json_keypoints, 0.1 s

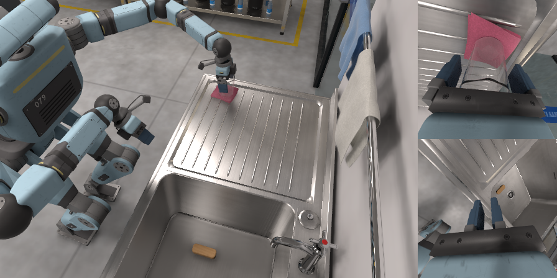R 547 -79 1035, 61 11 -79, 74 -45 50, 17. L 711 378 961, 16 0 -99, 0 100 0, 94. Camera 944 -663 1831, -19 62 -76, 96 29 0
{"right": {"points": [474.3, -92.1, 1129.6, 533.3, -70.5, 1025.7, 560.5, -87.3, 1044.3]}, "left": {"points": [691.6, 377.7, 1079.6, 710.5, 435.2, 961.4, 710.7, 321.2, 960.9]}}

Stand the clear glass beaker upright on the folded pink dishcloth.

{"right": {"points": [474.3, -91.9, 1129.7, 533.3, -70.5, 1025.8, 560.5, -87.3, 1044.3]}, "left": {"points": [691.6, 377.8, 1097.6, 710.5, 435.2, 979.4, 710.7, 321.3, 978.9]}}
